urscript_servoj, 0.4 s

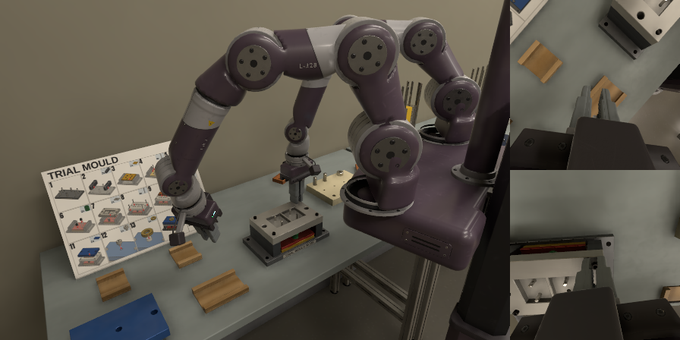R joints -30 35 38 88 1 19 36, 386 0 96, 0 0 -100, -13 -99 0, 9. L joints 37 18 62 69 33 45 -136, 393 335 149, 12 -39 -91, -96 -30 0, 14. Torso joints 857. Base. Camera -158 729 644, 63 -64 -44, -73 -68 -5
servoj([-0.5208, 0.6101, 0.6604, 1.5347, 0.0124, 0.3353, 0.6357]) # right
rq_move(230) # right
servoj([0.6517, 0.3110, 1.0812, 1.1962, 0.5718, 0.7924, -2.3770]) # left
rq_move(216) # left
set_torso([0.857])
set_base([0.000, 0.000, 0.0000])

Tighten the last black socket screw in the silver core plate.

servoj([-0.5207, 0.6135, 0.6546, 1.5366, 0.0127, 0.3359, 1.5341]) # right
rq_move(234) # right
servoj([0.6518, 0.3122, 1.0809, 1.1954, 0.5717, 0.7927, -2.3768]) # left
set_base([0.000, 0.000, -0.0002])
